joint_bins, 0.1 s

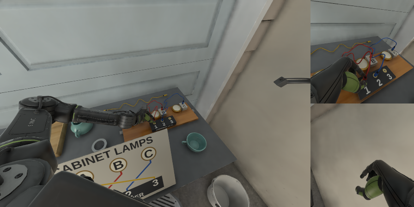R joints 110 59 -104 93 -132 98 -135, 521 -483 344, -24 -53 -81, 87 -48 5, 14, tips 15 26 124, 16 67 126, 6 43 74, -10 40 67, -21 39 60. L joints 68 57 -104 116 11 -44 142, 479 153 84, 21 -64 -74, -88 -46 14, 0, tips 12 -35 124, 16 -57 126, 7 -44 66, -10 -42 59, -22 -41 54. Torso joints 473. Base. Head 17 46. Camera 100 23 643, 67 21 -72, 29 -96 0

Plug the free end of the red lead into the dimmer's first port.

128 128 128 128 128 128 128 37 128 128 128 128 128 128 128 128 128 128 128 128 128 128 128 128 128 128 127 128 129 128 0 128 128 128 128 128 128 128 128 128 128 128 128 128 128 128 128 128 128 128 128 128
